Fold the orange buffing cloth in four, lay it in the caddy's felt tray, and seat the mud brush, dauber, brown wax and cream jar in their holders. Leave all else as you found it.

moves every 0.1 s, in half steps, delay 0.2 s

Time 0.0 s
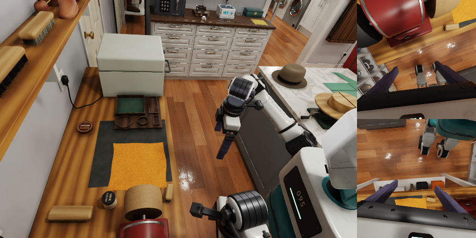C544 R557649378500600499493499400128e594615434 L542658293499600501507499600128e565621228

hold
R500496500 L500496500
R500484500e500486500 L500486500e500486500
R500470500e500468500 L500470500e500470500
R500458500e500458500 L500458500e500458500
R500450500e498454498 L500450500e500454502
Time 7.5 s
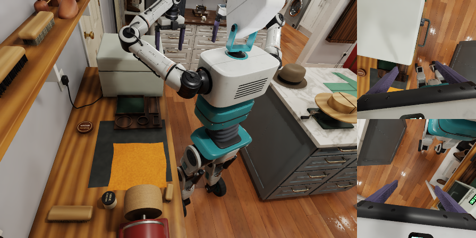C544 R579618554500600499413499451128e645584553 L500627519500600501587499549128e458590463

hold
B500500504
B499500511
B500500520
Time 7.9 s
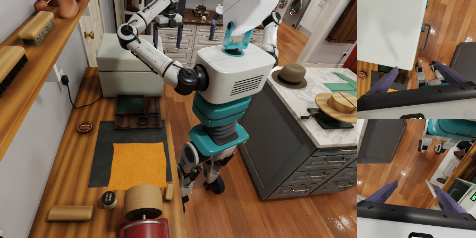C544 R577618556500600499413499451128e644584556 L498627521500600501587499549128e457590466

B500500527
L498500500 B501500534
B501500541
R498500500 L498500498 B500500547
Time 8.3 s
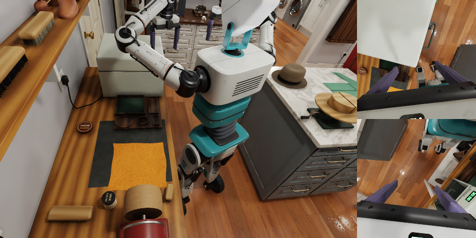C544 R570618556500600499416499445128e638584559 L494627515500600501583499555128e456590459

B500500553
B500500559
B500500564
B500500569
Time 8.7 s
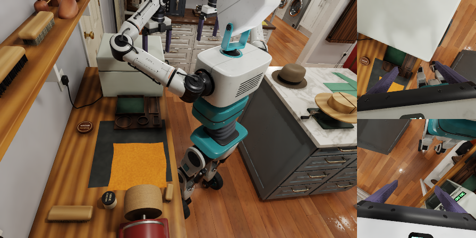C544 R551618552500600499427499431128e615584568 L483627499500600501573499569128e455590436

L500500498 B500500573
R498498498 B500500576
B500500578
B500500581
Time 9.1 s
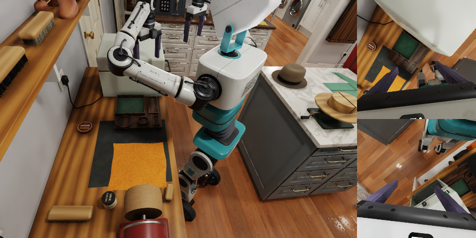C544 R528618543500600499444499417128e587584573 L473627477499600501556499583128e460590409

B500500582
B500500583
B500500583
B500500582
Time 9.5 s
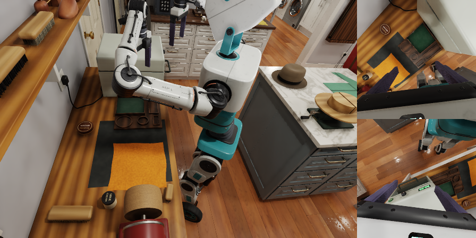C544 R508618530500600499463499407128e564584572 L469627453499600501537499593128e469590387

B500500580
B500500578
B500500576
B500500572
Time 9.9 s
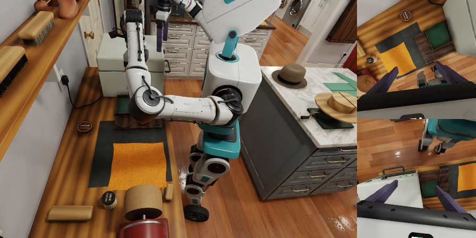C544 R489618510500600499487499401128e533584564 L470627426499600501512499599128e487590362

B500500568
B500500563
B500500558
R500500502 B500500552
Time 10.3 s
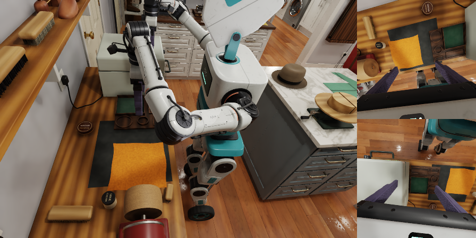C544 R477618487501600499511499401128e503584548 L478627400499600501488499599128e513590340

B500500546
B500500539
L500500502 B500500532
B500500525
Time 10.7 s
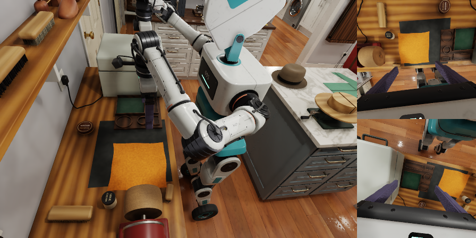C544 R472618472501600500526499403128e489584536 L486627386498600500474499597128e529590332

B500500517
R502500502 L498500502 B500500510
hold
R500500502
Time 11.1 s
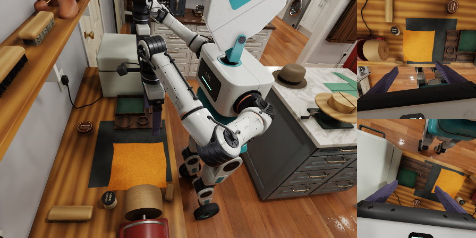C544 R471618466501600500531499405128e484584531 L489627382498600500469499595128e535590330

hold
hold
hold
R502522478500514500491e503490494 L497522492500490500491e509500491
R502546456500530498478e504476484 L492544481500478498478e520500482
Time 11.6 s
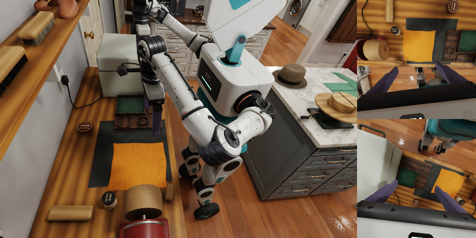C544 R471618466500600499531499405128e484584531 L489627381499600500469499595128e535590330

R504564436500542496500e501470472 L489562469502466498500e526502478
R505574428500552496465e492482459 L486570462502458498466e527508475
R505580424500560498500e483498452 L486572460502452498500e520520478
R504582424498564498488e479508448 L486568462502450496488
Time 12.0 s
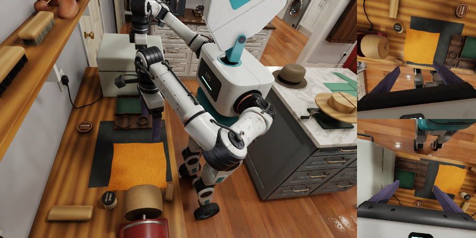C544 R472629455502600500507500400096e483579524 L487638377500600501451499587096e540591325

R503578426496566498500 L485568466502450496500
R501572430496566498488 L483566468502450498488
R503570430496566498500 L485566468502450498500
R503572430496566498488 L485566466502448500487
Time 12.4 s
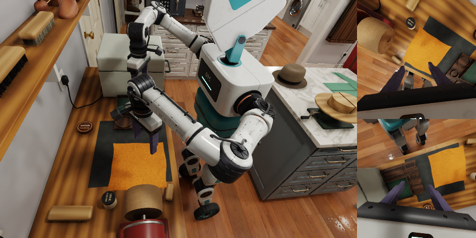C544 R473646439504600498459500409071e479581512 L484653368502600503422500563071e542598321

R503576430494564497500e487516446 L485568466504448500500
R505578430494564497487 L483570466504450500487
R505582430494564499500 L487574471504452500500
R503586434496562500489 L490576477502454500489
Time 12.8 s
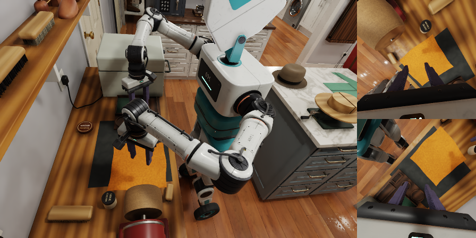C544 R474662424504600494421500439047e476585499 L481668361501600506404500528046e545605318

R499588450496554500500 L493572485502460500500e507524495
R497586466496544500497 L495566491502466500500e504518496
R500576482496530500500 L496556498502478500500
R503560494496516502500 L498546500
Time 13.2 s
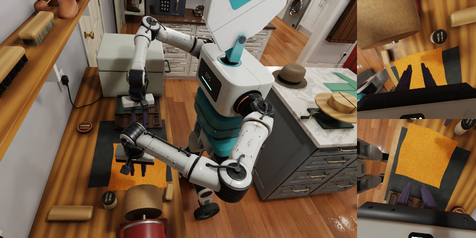C544 R474678412502600492404500473033e475590490 L479682356500600508400500499032e547610317

R502536500498506502500 L500526500500498502500
L500508500500500502503
hold
hold
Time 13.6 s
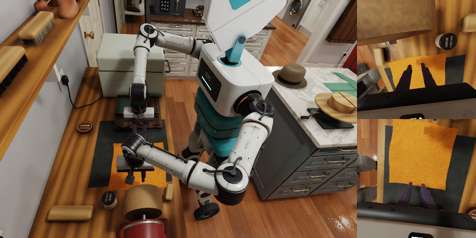C544 R474692410500599490401499488030e474596486 L478692356499600508401500488032e547613317

hold
L500498500500500500495
hold
hold
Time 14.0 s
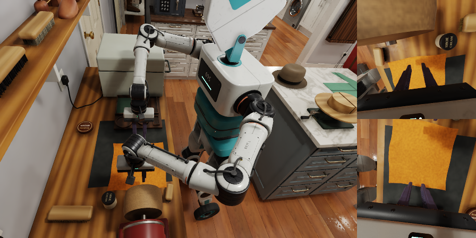C544 R474691410500599490401499488030e474596486 L478692356498600508401499489035e547613317

L500500500500500500505
hold
hold
hold
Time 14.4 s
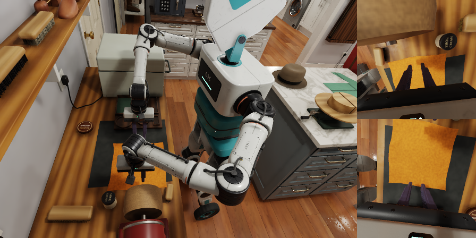C544 R474691410500599490401499488030e474596487 L478692356498600508401499488030e547613317

R496524500 L500524500
R494546497 L498548502
R496554498 L498554502
R498546498e499520486 L498546500
R500536498 L500536502
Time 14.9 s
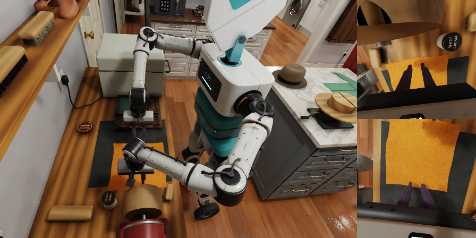C544 R474699409500599490401499488030e473601485 L478700356499600508401500488030e546617318

R500526498500500500493 L502526502500500500493
R500516500 L500514500
R500506502500500500486 L500506498500498500490
L500506498500500500493
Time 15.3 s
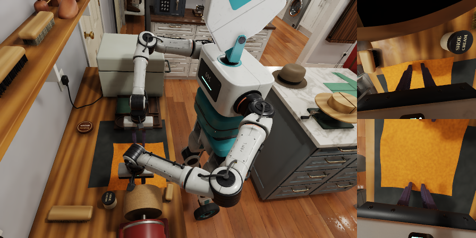C544 R474705409500599490401499488023e473603483 L478705356499600508401500488023e545619318

R500506502500500500495 L500506500500500500490
L502506498
R500506504
hold
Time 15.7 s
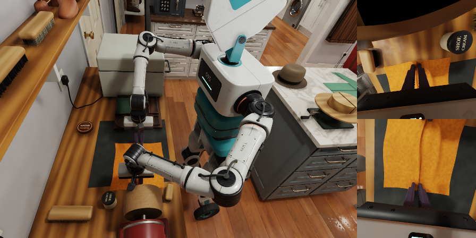C544 R474705409500599490401499488012e473603483 L478705356498600508401499488010e546619318

hold
R500506504500502500494 L502506498500500498495
R500506504500502500494 L502506498500500498495
R500506502502500498500
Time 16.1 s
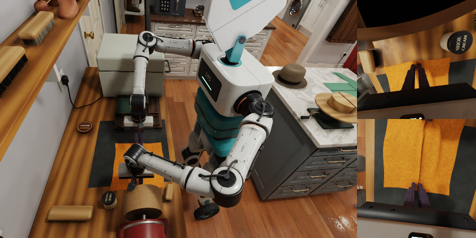C544 R474705409500599489401499488004e473603483 L478705356498600508401499488003e546620318

hold
hold
hold
hold
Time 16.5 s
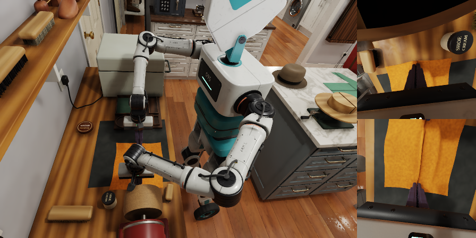C544 R473705409500599490401499489003e473603483 L478705356499600509401500488002e546620318

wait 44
R500504502 L500504498
R500500502 L500500498
R500494502 L500492496
R500484502 L500482496
R500472500 L500472498
R498468500 L500468500
R498478500 L500478500e498482500
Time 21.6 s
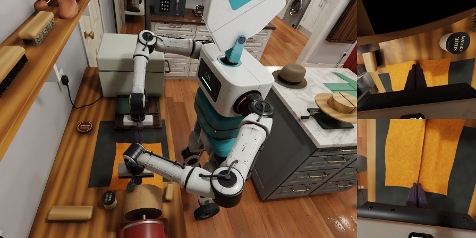C544 R473702409501599490401499489003e473602484 L478702356499600509401500488002e546619318

Le496488502
hold
hold
R497488508 L495488508
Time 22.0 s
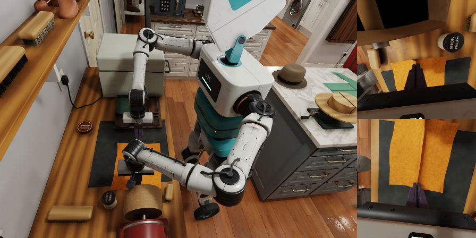C544 R473698409501599490401499489003e474600485 L478699356499600509401500488002e546616317

R492474517 L490474515
R485460525 L485460525
R483452530 L483452530
R481444532 L479444532
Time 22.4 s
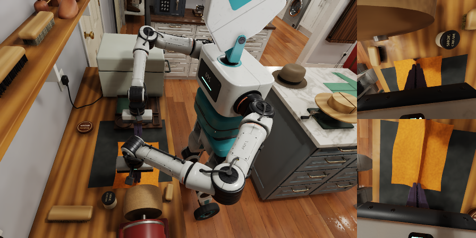C544 R472693412500599490401499489003e473597489 L476694359499600509401500488002e544614319

R479440534 L479440534
R481438534 L478438536
R483438532e509468535 L481440532
R490442521e510468523 L488444519
